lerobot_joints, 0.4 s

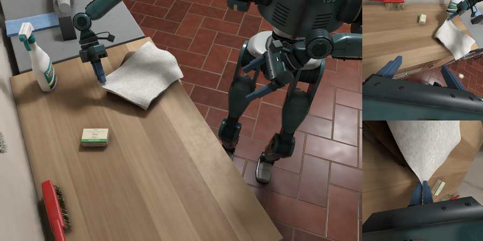R joints 108 86 -137 55 152 -67 -32, 403 -622 77, 47 45 -76, 21 78 59, 4. L joints 111 23 -100 109 -84 39 -162, 423 -100 266, 21 -67 -71, -95 -31 0, 101. Torso joints 450. Camera 1099 -91 940, -57 -18 -80, -32 95 2
{"right_j1.pos": 108.4, "right_j2.pos": 85.8, "right_j3.pos": -137.0, "right_j4.pos": 54.6, "right_j5.pos": 152.3, "right_j6.pos": -66.5, "right_j7.pos": -31.6, "right_grip.pos": 4, "left_j1.pos": 111.1, "left_j2.pos": 23.2, "left_j3.pos": -100.3, "left_j4.pos": 109.4, "left_j5.pos": -84.4, "left_j6.pos": 38.5, "left_j7.pos": -162.5, "left_grip.pos": 92, "t1.pos": 450.2}

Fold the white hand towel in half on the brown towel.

{"right_j1.pos": 98.3, "right_j2.pos": 79.3, "right_j3.pos": -128.9, "right_j4.pos": 47.6, "right_j5.pos": 153.0, "right_j6.pos": -68.1, "right_j7.pos": -37.6, "right_grip.pos": 3, "left_j1.pos": 111.1, "left_j2.pos": 23.2, "left_j3.pos": -100.2, "left_j4.pos": 109.3, "left_j5.pos": -84.3, "left_j6.pos": 38.6, "left_j7.pos": -162.5, "left_grip.pos": 92, "t1.pos": 449.7}
